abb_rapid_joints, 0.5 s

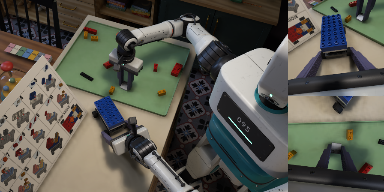R joints -46 55 53 124 -109 103 -25, 234 -501 23, 0 0 -100, 49 -87 0, 31. L joints 75 -12 -102 72 85 -27 -8, 372 -330 20, -1 -77 -64, -100 1 0, 89. Torso joints 355. Base. Camera 658 230 1110, -34 -48 -81, -85 52 5
T_ROB_R: MoveAbsJ [-46.4,55.2,53.1,123.9,-109.2,103.4,-24.9], vmax, fine, tool0;
T_ROB_R: g_MoveTo 30.5;
T_ROB_L: MoveAbsJ [75.0,-12.1,-102.3,71.7,85.1,-27.3,-8.3], vmax, fine, tool0;
T_ROB_L: g_MoveTo 89.4;
Set_torso [354.9];
Set_base [0.0,0.0,0.0];

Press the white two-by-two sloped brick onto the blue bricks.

T_ROB_R: MoveAbsJ [-46.9,61.8,61.2,124.5,-100.1,109.4,-11.3], vmax, fine, tool0;
T_ROB_R: g_MoveTo 0.2;
T_ROB_L: MoveAbsJ [74.9,-12.1,-102.4,71.6,85.1,-27.2,-8.5], vmax, fine, tool0;
T_ROB_L: g_MoveTo 79.7;
Set_torso [356.3];
Set_base [-0.2,0.0,0.0];
